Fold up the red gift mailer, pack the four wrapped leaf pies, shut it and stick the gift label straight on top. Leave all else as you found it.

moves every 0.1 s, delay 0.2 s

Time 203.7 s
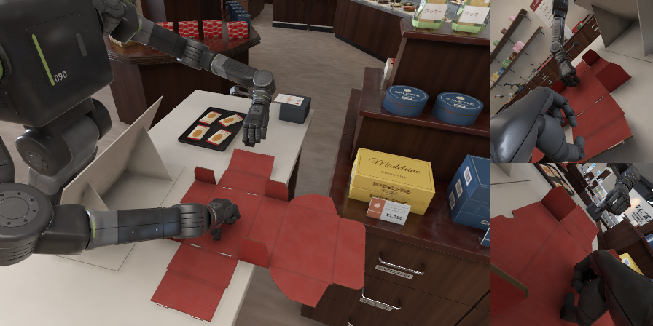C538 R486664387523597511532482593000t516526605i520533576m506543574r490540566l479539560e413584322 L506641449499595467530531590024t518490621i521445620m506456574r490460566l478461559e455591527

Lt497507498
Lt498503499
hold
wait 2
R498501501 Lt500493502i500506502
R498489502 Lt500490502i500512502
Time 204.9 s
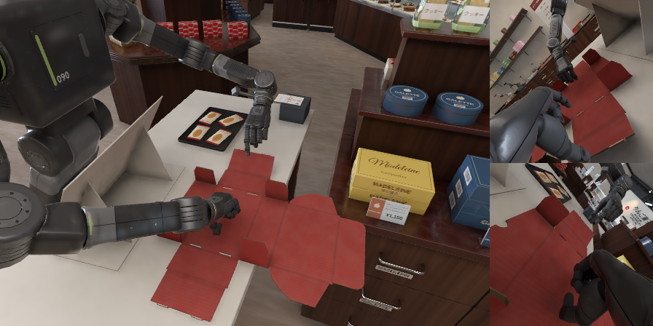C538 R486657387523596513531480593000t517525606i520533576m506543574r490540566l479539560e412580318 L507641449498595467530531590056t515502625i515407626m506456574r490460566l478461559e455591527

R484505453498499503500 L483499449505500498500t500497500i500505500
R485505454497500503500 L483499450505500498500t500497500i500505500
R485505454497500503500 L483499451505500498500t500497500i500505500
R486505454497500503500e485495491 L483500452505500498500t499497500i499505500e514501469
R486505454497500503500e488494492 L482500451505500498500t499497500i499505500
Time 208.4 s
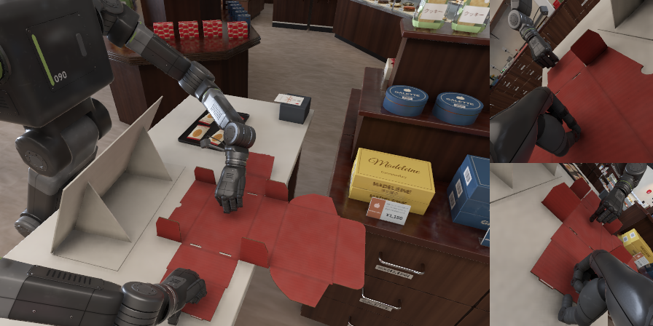C538 R466664333510599502532495595001t518522608i520533576m506543574r490540566l479539560e393577306 L488661397506599488531510594000t510467622i520467618m506456566r491460559l479460554e461601492

R498484503506500498500 Lt508486493i502510491m500499498r499499499l500499498
R499481506508500497500 Lt508488495i502509492r499499499
R500481507510500497500 Lt507490495
R503482509510500497500 Lr500499499
R503484511509500497500 Lr500499499
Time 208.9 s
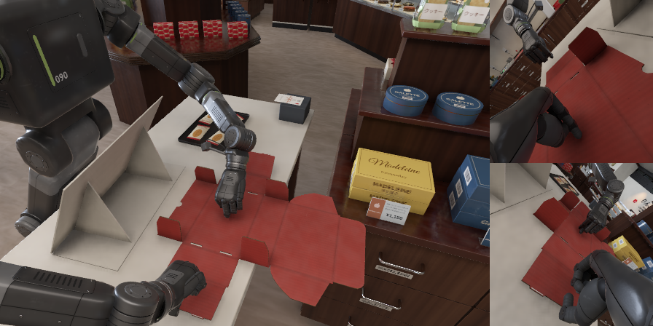C538 R467657335514598513532483593000t517524606i520533576m506543574r490540566l479539560e389576305 L488663397505599487532511594000t512443613i522476611m506455564r490458557l478458551e461602491

R504485513509500497500 Lt506492496
R504485515508500497500e501500500
R504488517505500498500
R505492519
R505494519
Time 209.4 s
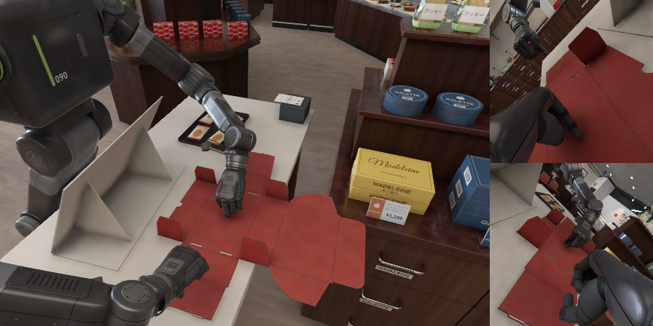C538 R470649342519594529530467589000t517524606i520533576m506543574r490540566l479539560e388577305 L488663397505599487532511594000t512443613i522476611m506455564r490457556l478458551e460602492

R505495517
R503496512
R501498506
R497492492499500500500
R493481475497500501500
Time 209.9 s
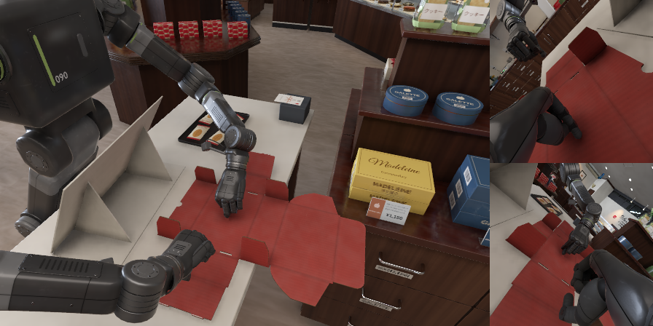C538 R472646349519594529530466589000t517524606i520533576m506543574r490540566l479539560e390577305 L488663397505599487532511594000t512442612i522476611m506455564r490457556l478458551e460602492

R492479474497500501500 Li502509493
R495489487
Li502509492
Li503511490
hold
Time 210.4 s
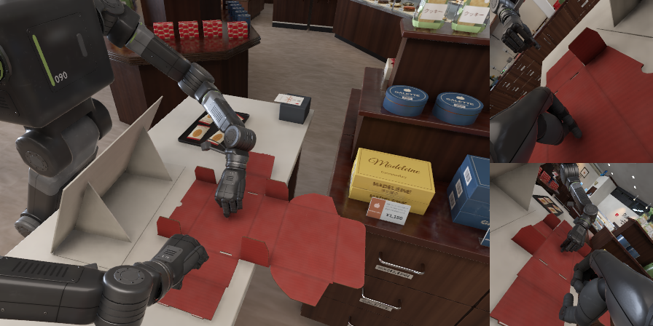C538 R470641341518595526530469590000t517524606i520533576m506543574r490540566l479539560e386572302 L488663397505599487532511594000t512442612i522475613m506455564r490457556l478458551e461602492

Li502509492
hold
R499498502
hold
hold
R499501500499500500500 L499498501t505492496
